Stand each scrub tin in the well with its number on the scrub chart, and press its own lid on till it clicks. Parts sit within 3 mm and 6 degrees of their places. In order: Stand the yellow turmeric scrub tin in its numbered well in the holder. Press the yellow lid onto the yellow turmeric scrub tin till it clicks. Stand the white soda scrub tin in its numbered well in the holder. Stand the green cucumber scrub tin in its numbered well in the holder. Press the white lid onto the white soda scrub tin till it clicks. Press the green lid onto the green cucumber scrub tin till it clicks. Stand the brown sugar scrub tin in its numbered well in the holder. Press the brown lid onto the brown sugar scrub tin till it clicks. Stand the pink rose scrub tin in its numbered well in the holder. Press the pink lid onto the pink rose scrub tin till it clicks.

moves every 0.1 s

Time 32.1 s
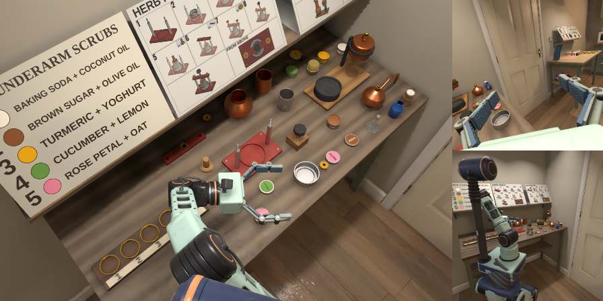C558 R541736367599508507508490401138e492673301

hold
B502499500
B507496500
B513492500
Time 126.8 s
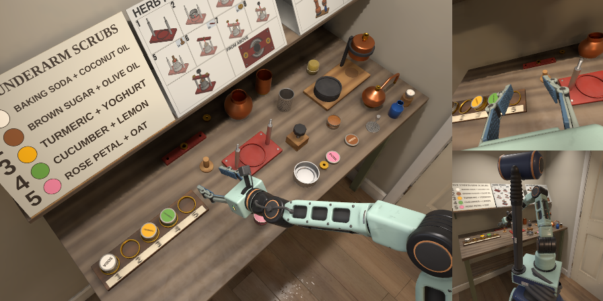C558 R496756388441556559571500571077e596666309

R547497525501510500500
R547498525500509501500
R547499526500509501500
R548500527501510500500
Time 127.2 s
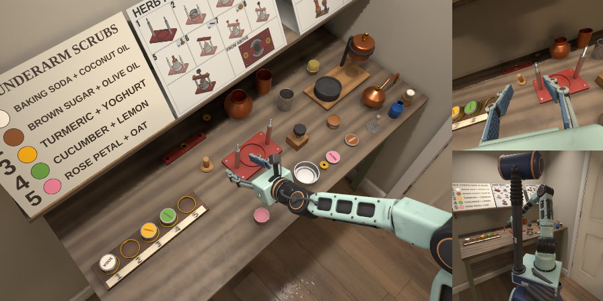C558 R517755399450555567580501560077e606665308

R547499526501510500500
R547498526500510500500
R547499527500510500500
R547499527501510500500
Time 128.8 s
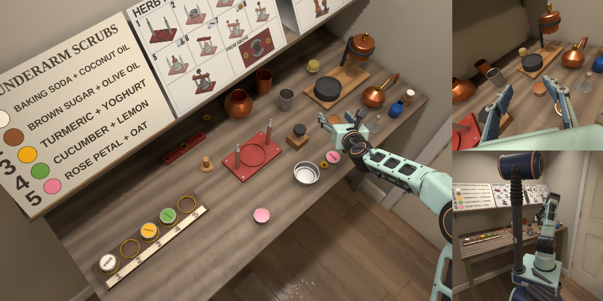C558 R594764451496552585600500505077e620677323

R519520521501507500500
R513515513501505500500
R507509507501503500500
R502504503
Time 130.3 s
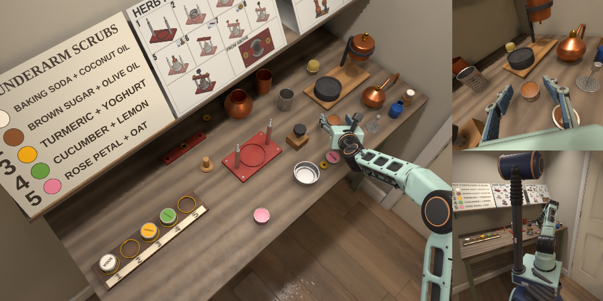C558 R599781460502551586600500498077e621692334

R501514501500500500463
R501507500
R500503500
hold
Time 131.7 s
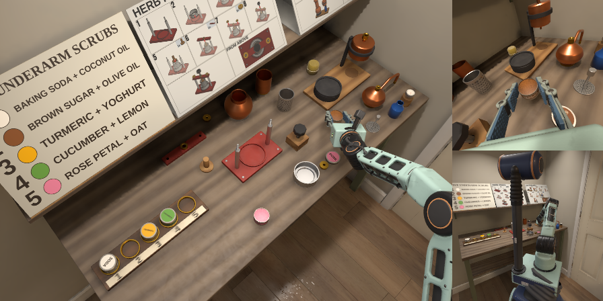C558 R599773458502551586600500498046e620688332

R497484493
R498493496
R500497499
hold
hold
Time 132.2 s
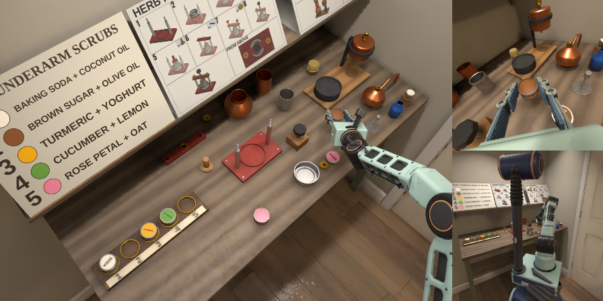C558 R598770457502551586600500498046e619684329

R498497490500499500500
R494495478500498500500
R489491466500496500500
R483490458500494500500
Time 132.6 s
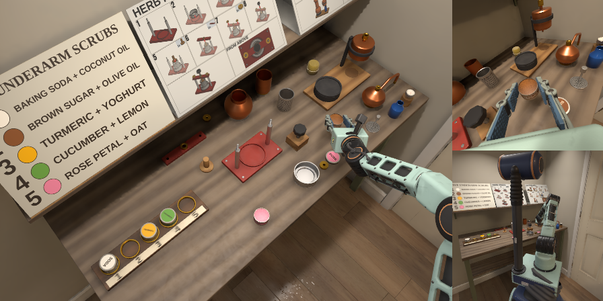C558 R595768448499551586600500501046e622679324

R476489454500494500500
R470491456499494500500
R465493459499493500500
R461494463500493500500
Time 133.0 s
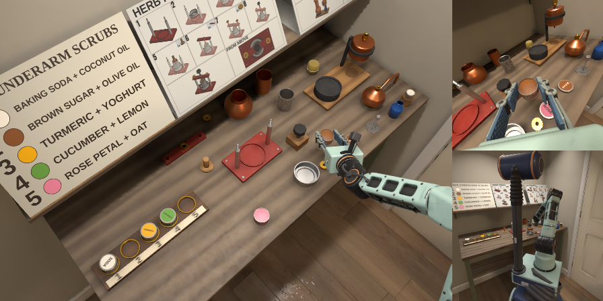C558 R583764429490551585599500511046e622669314

R456495467500493500500
R452497471499493500500
R450497476499494500500
R450499480500494500500
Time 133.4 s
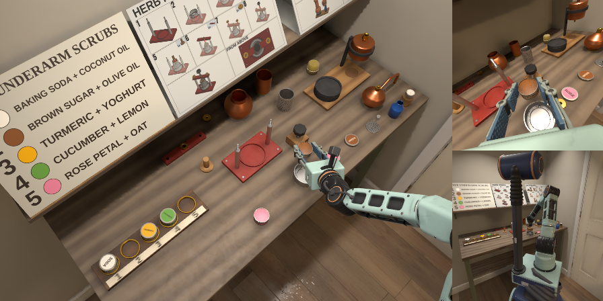C558 R563762416482551584598500521046e615666310

R448499481500494500500
R449499481500494500500
R448499481500494500500
R449499480500494501500
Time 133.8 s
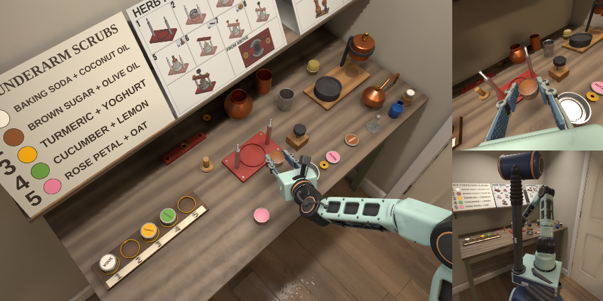C558 R540762408475551582596500529046e606666311

R450500479500493501500
R450500478500493500500
R450500477500494500500
R450500475500494500500
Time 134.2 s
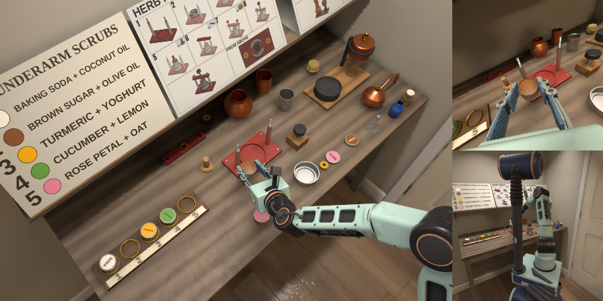C558 R518762398467551579592500538046e598668312

R451500474500494500500
R452500474500494500500
R452500473500494501500
R452501472500494501500
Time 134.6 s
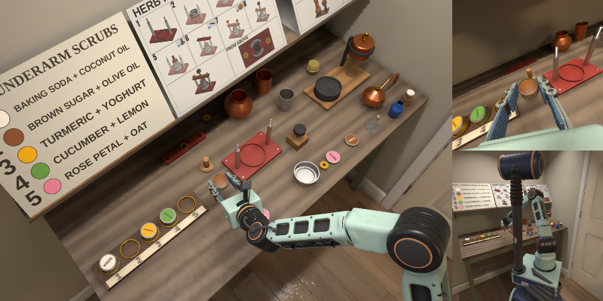C558 R496762386460551576589500546046e587671312

R454500472500494500500
R454500471500494500500
R456499471500494500500
R456500469500494500500e478511500
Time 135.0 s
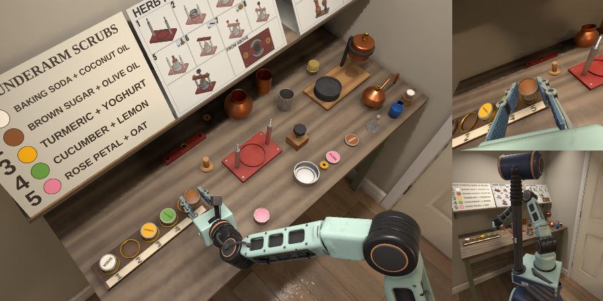C558 R476762374454552572584500554046e577675312

R455501468500494501500e477513500
R455502469500494501500e475514498
R454503469500493500500e474516497
R455505470500493500500
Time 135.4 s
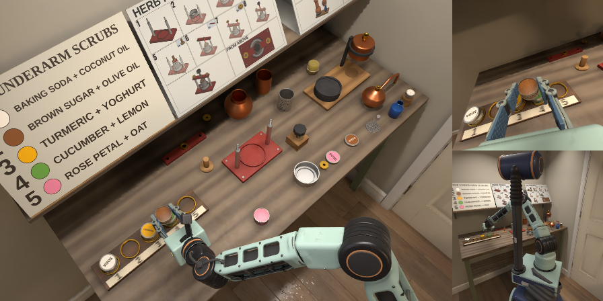C558 R456763360448552568579500561046e566681311

R456508470500493501500
R458511470501493501500
R464514474501494501500
R470516480500495500500
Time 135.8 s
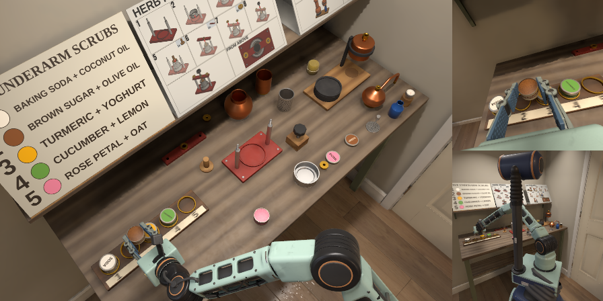C558 R438768347441551563573500568046e554690308

R482513488
R491509494500498501500
R497504498
hold
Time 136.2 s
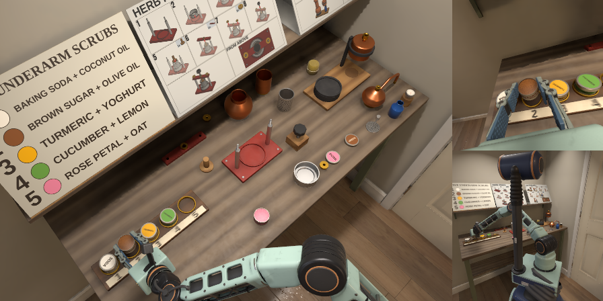C558 R432772344439551561571500571046e550694307

hold
hold
R500500500
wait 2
R500508499
R501516499500500499500
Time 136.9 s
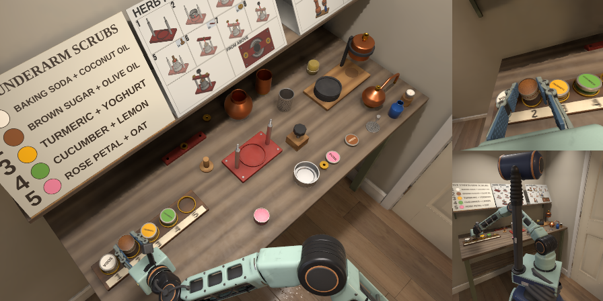C558 R432774344439551561571500571046e549695308

R500517500e496511505
R500512500
R501509500
R500508499500500500515
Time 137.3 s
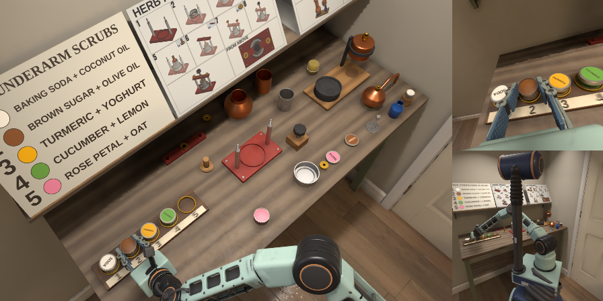C558 R432779343440551561571500571046e548698309

R500506500499500500509
hold
hold
hold
hold
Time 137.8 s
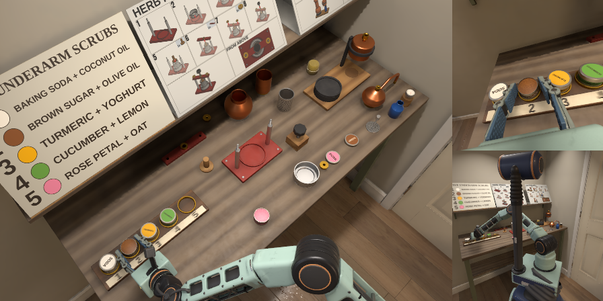C558 R432781343440552561571500571055e548699309

R500490500
R501479501
R510469505500501500500
R521465511500503500522
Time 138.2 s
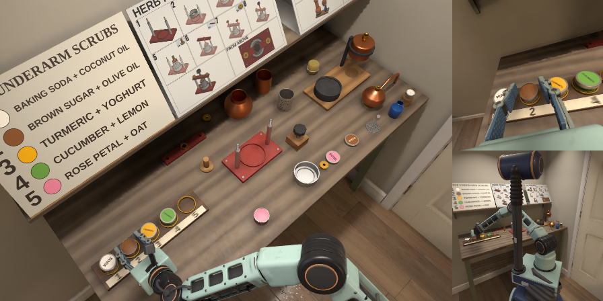C558 R434773344440552561571500570055e551693308

R532470517500504500500
R540481522500505499500e529475505
R545490525499506499500e529479506
R547494525499507499500e529480503
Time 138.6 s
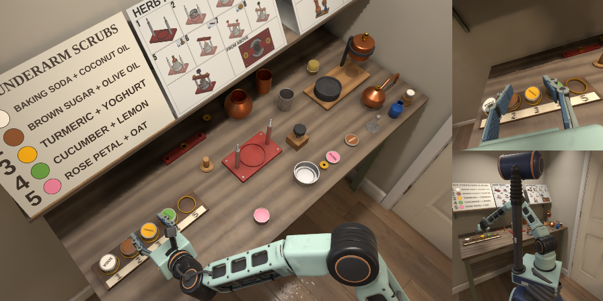C558 R451763353444552565576500565077e564682310

R547497524500506499500
R547498525500506499500
R548500526499507499500
R548502525499507499500
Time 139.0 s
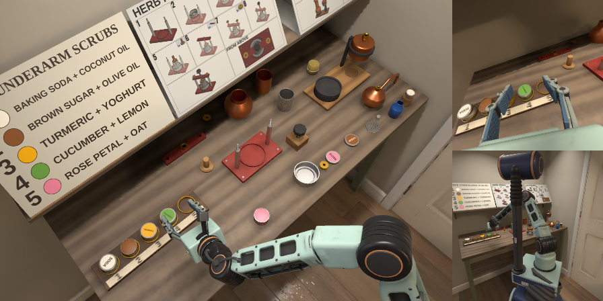C558 R472762364451553569582500558077e576674310

R547502525499506499500
R547501526499506499500
R547502526500506500500
R547502525500506500500e523492500
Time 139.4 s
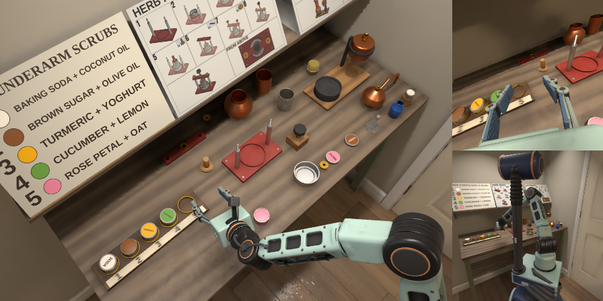C558 R493763375457553573586500550077e586669309

R547502524499506499500e522493499
R548502525499507499500e521493498
R548502525499507499500
R547503525500506499500
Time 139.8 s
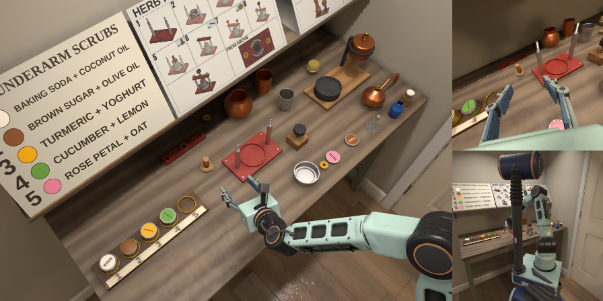C558 R514764386465555576591500542077e596665308

R547502525500506500500
R547502525499506500500
R547502525499506499500
R547503526499506499500
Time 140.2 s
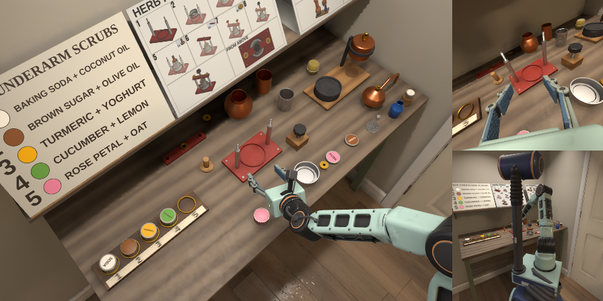C558 R535765397472556578594500534077e604664307

R547502526499506500500
R546502525500506500500
R547503524500506499500
R548504525499507499500
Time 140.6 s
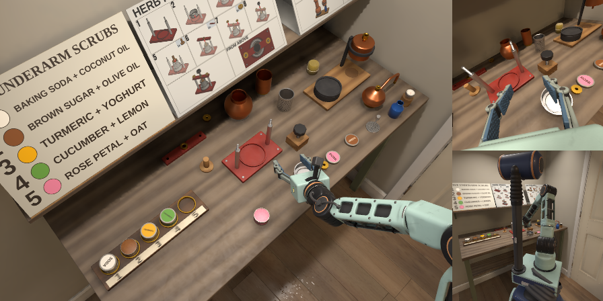C558 R555766408479557580597500525077e612664308

R548504525500507500500
R546505524500506500500
R547505524499506500500
R546504524499506500500
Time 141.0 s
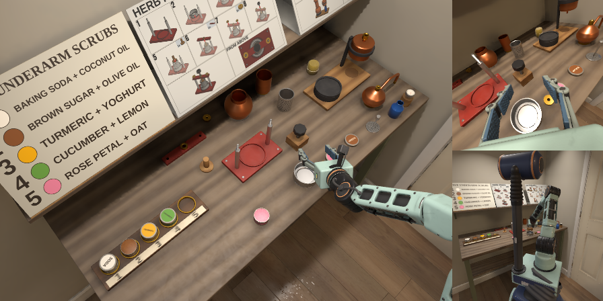C558 R576768419487557581599500516077e619666311

R547504524500506500500
R546504523500506500500
R546504523500506500500
R545505523500506499500
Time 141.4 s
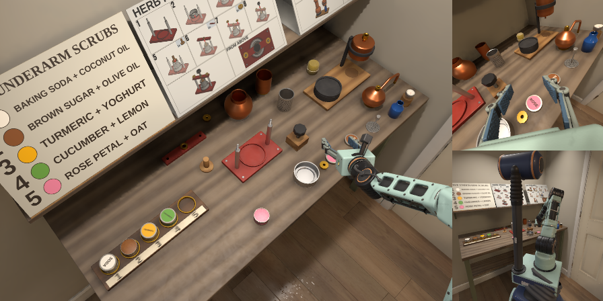C558 R597770429494558581600500507077e625670314

R541505521499505499500
R533504517499504500500
R523503512500503500500
R515503507
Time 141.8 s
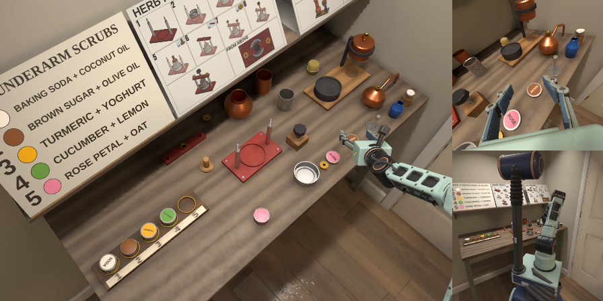C558 R612772437499559581600500501077e629673317

R506501503500501500500
hold
hold
R501500500
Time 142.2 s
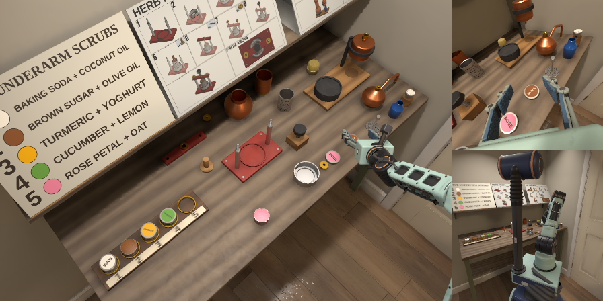C558 R613772438500559581600500500077e629674317

hold
R500500500
hold
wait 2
R500508504
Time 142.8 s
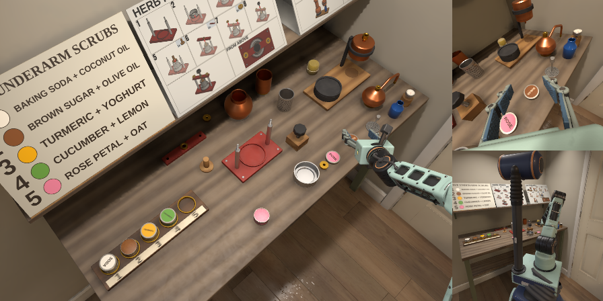C558 R613772438500559581600500500077e629674317

R500517508
R500525509
R500526507501500500500
R500522504
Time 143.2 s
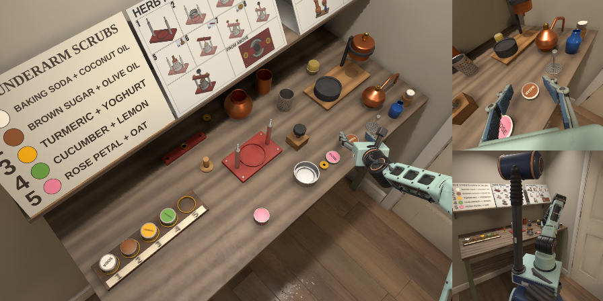C558 R613782441500559581600500500077e632681324

R500515502500500500464
R500507500500500500500
R500503500
hold
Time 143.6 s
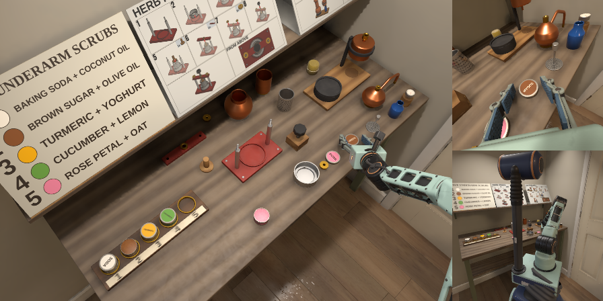C558 R613786442500559581600500500060e634684326

hold
hold
hold
hold
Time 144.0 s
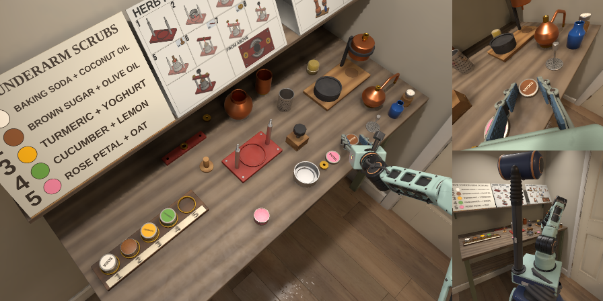C558 R613786442500559581600500500051e634685326

R500499500
R500494500
R500487499
R497479498
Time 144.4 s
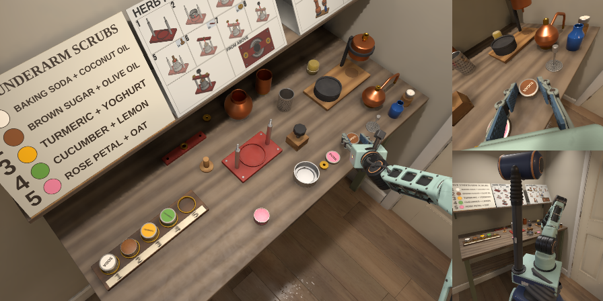C558 R613783442500558581600500500051e633683325

R495474497
R493478496
R494485496
R496493498
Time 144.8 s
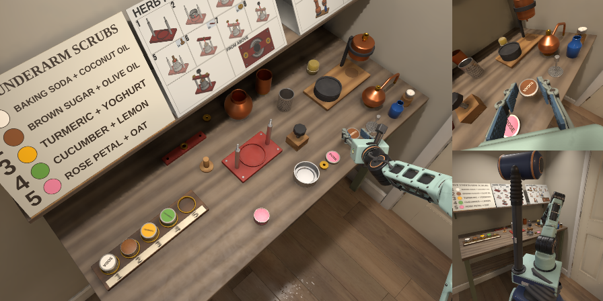C558 R611774440500559581600500500051e628676320

R499498500
hold
hold
R490499495500498500500
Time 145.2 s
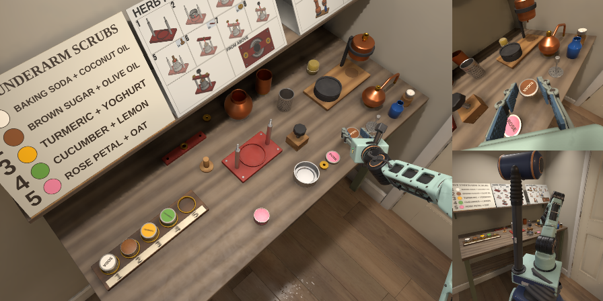C558 R610773440500559581600500500051e628676320

R479498489500496500500
R467497482500493500500
R457497477500490500500
R453497474500489500500
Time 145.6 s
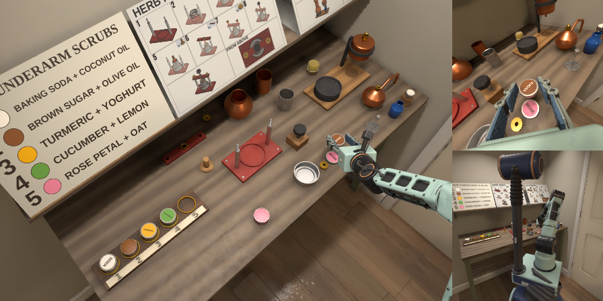C558 R594772431490558581599500512051e627673317

R452496474500489500500
R451496474500489500500
R449497474499488501500e499496496
R450497474499488501500e502499498
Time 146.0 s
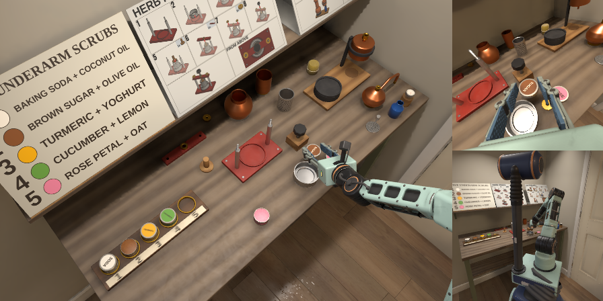C558 R572770420477559577596500529051e625670314

R452497474500488500500
R451497474500489500500
R451497474500489500500
R451498474500489500500e494501502
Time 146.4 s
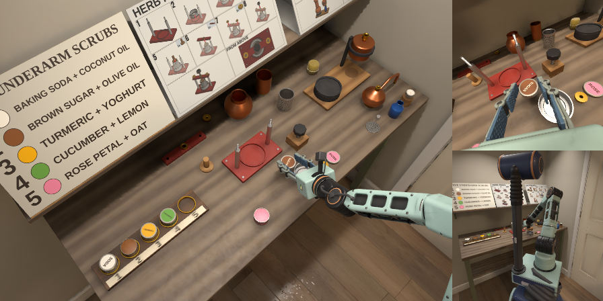C558 R551769408464559573590499545051e622669313

R451497474500488501500e497503505
R452497475500488501500e493502504
R452497475500489500500e488502504
R450497474499489500500
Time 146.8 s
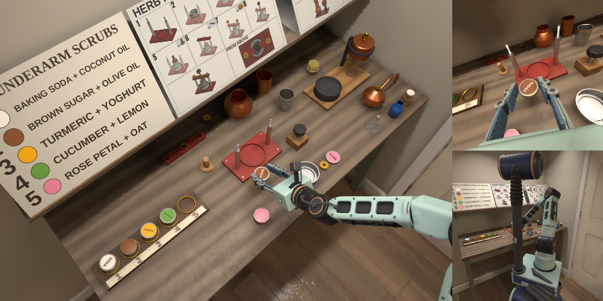C558 R529768397452559565581500559051e618670315

R449497473499488500500
R450498473500488500500
R451498474500489500500
R452498474500489501500
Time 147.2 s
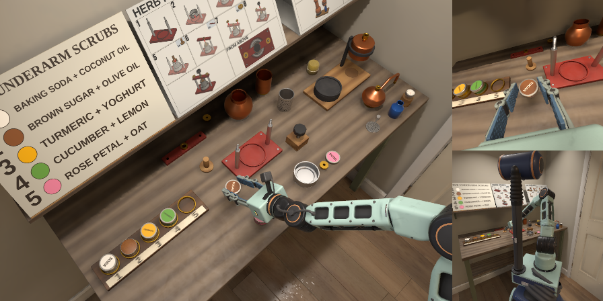C558 R507767385442559556569500572051e609670316

R452497474500489501500
R452497474500489500500
R451498473500489500500
R452499473500489500500
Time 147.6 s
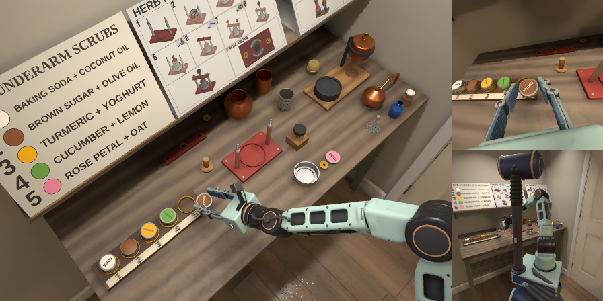C558 R485766374433559545556500583051e599672317

R452500474500489500500
R453500474500489501500
R453501473500488501500
R452502474500488500500
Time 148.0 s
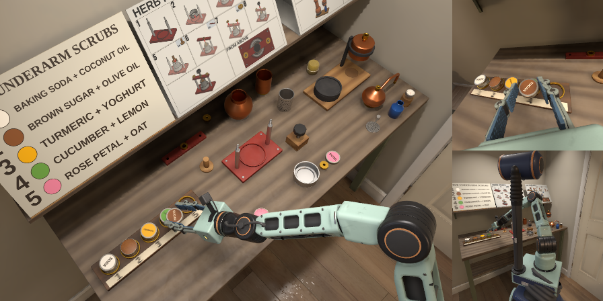C558 R464766362426559533541500591051e587676318

R451503474500489500500
R451503474500489500500
R453502474500489501500
R458502477500491501500
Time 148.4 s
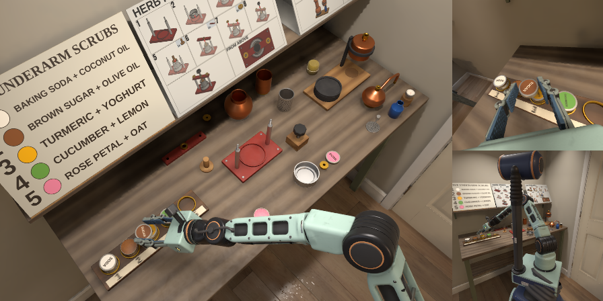C558 R443768351422559520525501597051e571681315

R465502481500492501500
R476501486500494500500
R486501492500497500500
R494500496
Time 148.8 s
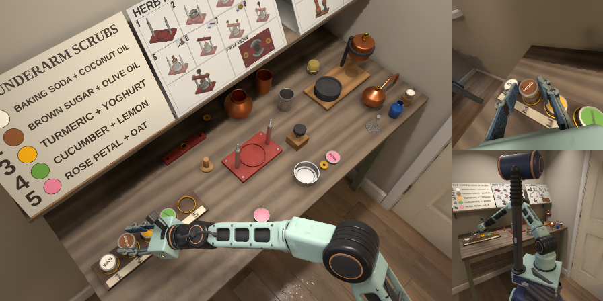C558 R433768346421559514518500598051e562685311

hold
R500500500
hold
hold
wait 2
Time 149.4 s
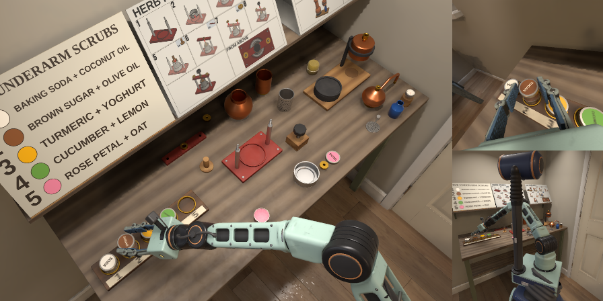C558 R433768346420559514518501598051e562685311

R499506500500500497500
R498510500499500495500
R497511499499500495500
R499512500500500496500
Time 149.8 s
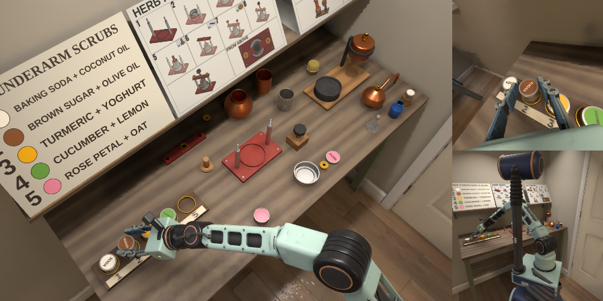C558 R432772345424563513518501598051e557685306

R499511500
R500508500
R502504500
R503502499
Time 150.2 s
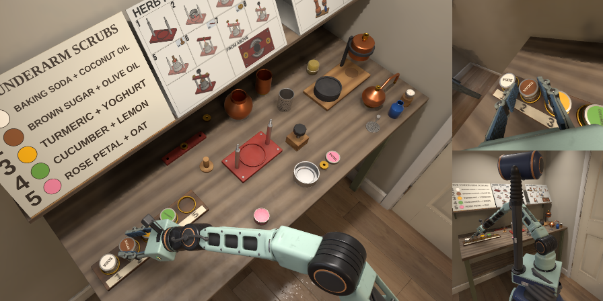C558 R432775345425565514518500598051e555686306

hold
R502500500500500501500
R502503500500500503500
R501503500501500505500
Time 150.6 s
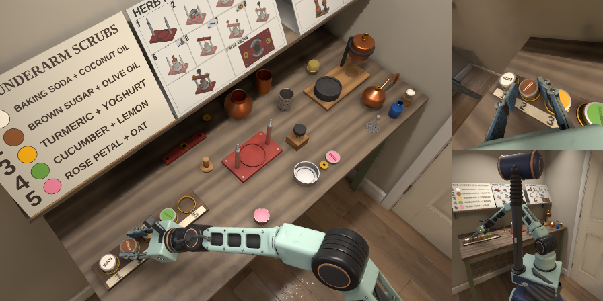C558 R433776345423563514518500598051e558687309

R500504500501499504500
R499503500500499503500
R499505500500500502500
R500507500
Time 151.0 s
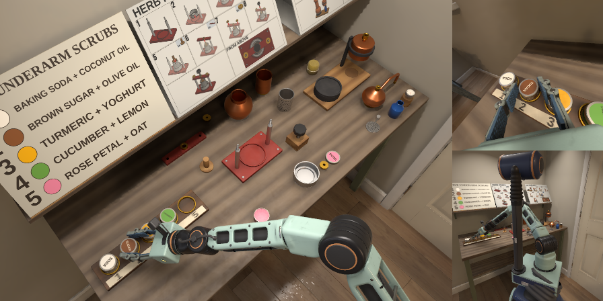C558 R433777345420559515518500598051e562692318

hold
hold
R500501500
R499496500
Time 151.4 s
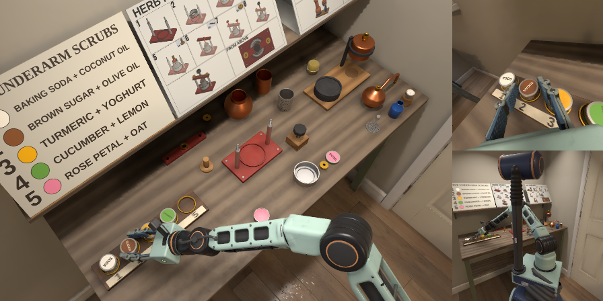C558 R433777345420558515518500598051e562692318

R499495500
hold
R500499500
hold
hold
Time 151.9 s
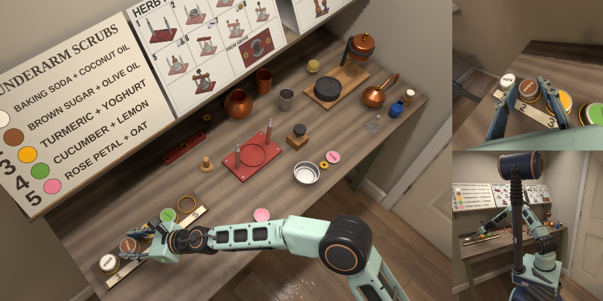C558 R433776345420559514518500598051e562690316

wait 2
R500503500
R500506500500500500515
R500505500500500500508
hold
